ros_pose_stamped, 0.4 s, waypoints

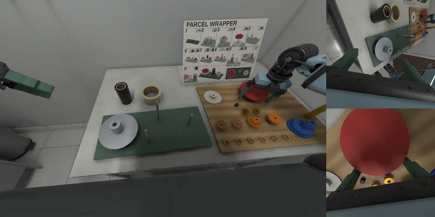R 520 -478 39, 0 0 -100, -39 -92 0, 110. L 457 317 211, 7 -65 -76, -41 -71 57, 110. Base. Head -5 54. Camera 206 -6 441, 58 -5 -81, -8 -100 0
right_pose: {position: {x: 0.5196, y: -0.4780, z: 0.0391}, orientation: {x: 0.979, y: -0.202, z: -0.001, w: 0.002}}
right_gripper: {position: 0.1100}
left_pose: {position: {x: 0.4570, y: 0.3168, z: 0.2111}, orientation: {x: 0.920, y: -0.183, z: 0.103, w: 0.332}}
left_gripper: {position: 0.1100}
base: {forward: 0.0000, left: 0.0000, turn_left: 0.000}
head: {pan: -0.080, tilt: 0.949}

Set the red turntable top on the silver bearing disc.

right_pose: {position: {x: 0.5196, y: -0.4780, z: 0.0390}, orientation: {x: 0.980, y: -0.201, z: 0.000, w: 0.001}}
left_pose: {position: {x: 0.5168, y: 0.2062, z: 0.2014}, orientation: {x: 0.897, y: -0.225, z: 0.066, w: 0.375}}
base: {forward: -0.0002, left: 0.0001, turn_left: 0.000}
